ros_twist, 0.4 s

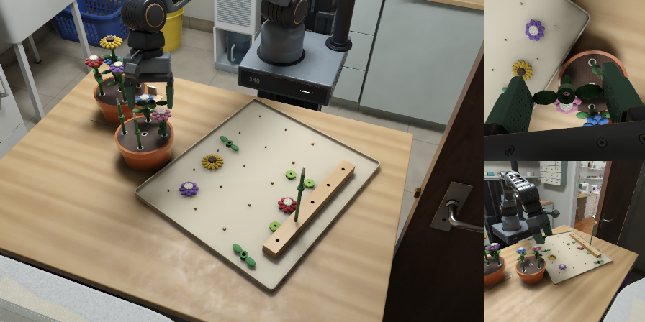R 656 -137 226, 33 14 -93, 39 -92 0, 73. Base. Camera 1383 331 898, -66 -23 -71, -34 94 2

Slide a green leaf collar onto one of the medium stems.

twist: {linear: {x: 0.034, y: -0.095, z: -0.023}, angular: {x: 0.01, y: 0.00, z: -0.24}}
gripper: {position: 0.070}
cmd_vel: {linear: {x: 0.000, y: 0.000}, angular: {z: 0.000}}
